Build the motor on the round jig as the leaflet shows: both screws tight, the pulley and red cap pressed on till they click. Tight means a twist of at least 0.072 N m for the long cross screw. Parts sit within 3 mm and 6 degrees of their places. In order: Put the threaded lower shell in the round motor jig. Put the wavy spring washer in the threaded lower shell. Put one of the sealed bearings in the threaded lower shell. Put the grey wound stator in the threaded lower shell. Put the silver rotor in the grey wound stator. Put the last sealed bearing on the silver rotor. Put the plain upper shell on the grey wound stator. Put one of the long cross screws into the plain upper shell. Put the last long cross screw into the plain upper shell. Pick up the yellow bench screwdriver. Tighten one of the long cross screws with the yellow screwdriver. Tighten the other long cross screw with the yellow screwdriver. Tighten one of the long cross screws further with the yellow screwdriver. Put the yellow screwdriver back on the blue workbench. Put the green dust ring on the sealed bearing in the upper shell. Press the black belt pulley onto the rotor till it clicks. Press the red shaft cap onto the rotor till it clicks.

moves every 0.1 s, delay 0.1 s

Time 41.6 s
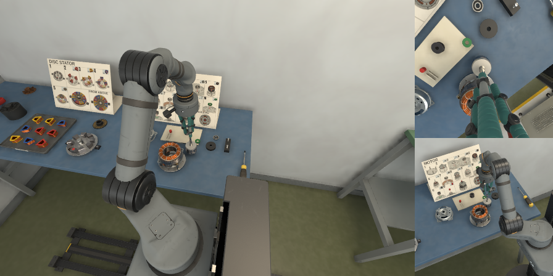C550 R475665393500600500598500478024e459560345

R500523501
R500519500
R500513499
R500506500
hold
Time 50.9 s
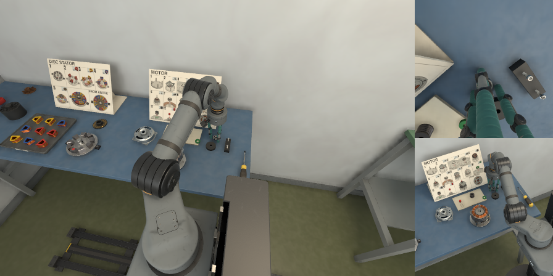C550 R509702418500600500599500485042e488597374

hold
hold
R500500500500500500473
hold
hold
hold
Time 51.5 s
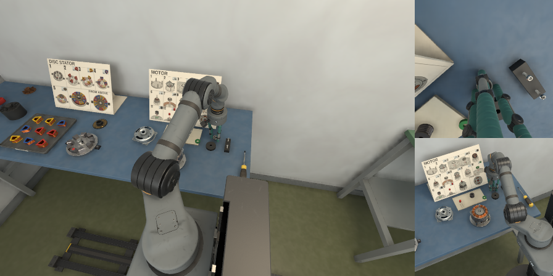C550 R509702418500600500599500485031e488597374

hold
hold
hold
hold
hold
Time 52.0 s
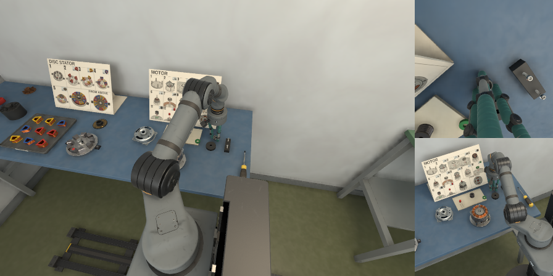C550 R509702418500600500599500485030e488597374

hold
R499485500
R498469499
R493455495
R487449491
R479448486499501500500
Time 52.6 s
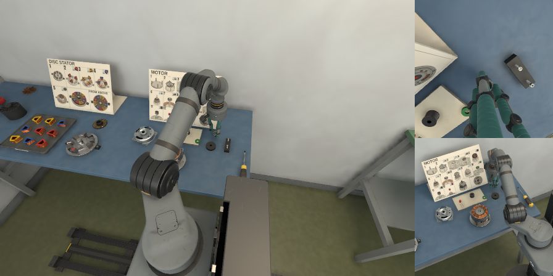C550 R508691417500600501599500485029e486588370

R471453481
R465460477
R460466473499501500500
R456472470
R454478469498501500500
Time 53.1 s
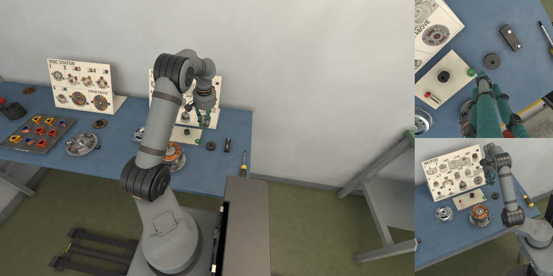C550 R492666407500600502599500483029e471567356

R452483469
R451488468
R452491467499501500500
R454494469
R462497475499501501500
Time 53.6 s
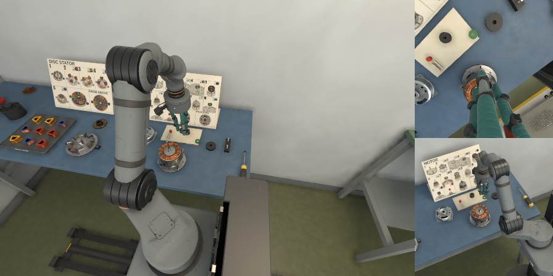C550 R466657390501600501598499482029e453556339

R474499483
R487500492
R496500498
hold
R500500500
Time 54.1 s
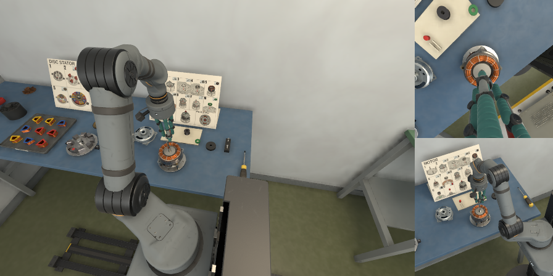C550 R453657382500600500598500481029e446553332

R499501499
R495507495
R491513492
R493515495
R497515498
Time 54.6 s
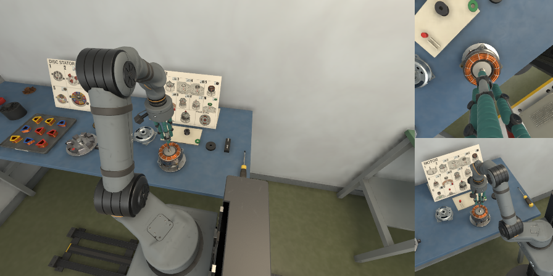C550 R451660380500600500598500481029e445553332

R500518500e498509506
R500520500
R500517499
R500511500
R500505500
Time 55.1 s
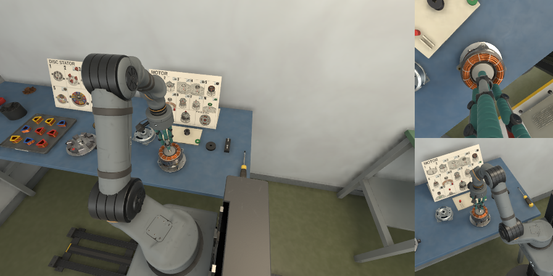C550 R451669380500600500598500481029e444558336

hold
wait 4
R499500500
hold
hold
R499505500
